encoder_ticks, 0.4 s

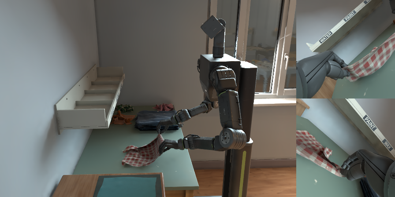R joints -20 18 -34 114 -51 -48 65, 385 -114 97, 42 -4 -91, 90 -8 42, 0, tips 15 36 102, 18 48 104, 3 47 105, -10 44 102, -24 45 92. L joints -4 44 -59 109 -71 -49 106, 387 139 97, 62 -11 -78, -77 13 -62, 0, tips 10 -35 105, 18 -42 106, 2 -43 107, -10 -38 102, -23 -40 91. Torso joints 844. Base. Camera 453 1501 867, 0 -95 -31, -100 0 -2
1821,2250,1662,3347,1470,1498,2792,0,15,36,102,18,48,104,3,47,105,-10,44,102,-24,45,92,2005,2551,1373,3291,1243,1496,3252,0,10,-35,105,18,-42,106,2,-43,107,-10,-38,102,-23,-40,91,844,0,0,2048

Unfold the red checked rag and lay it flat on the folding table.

1746,2262,1671,3332,1401,1537,2865,0,14,42,100,17,44,103,3,44,104,-10,44,102,-23,45,92,1958,2529,1346,3258,1178,1469,3286,0,14,-52,99,17,-31,101,3,-37,104,-10,-39,102,-23,-40,91,844,0,0,2048
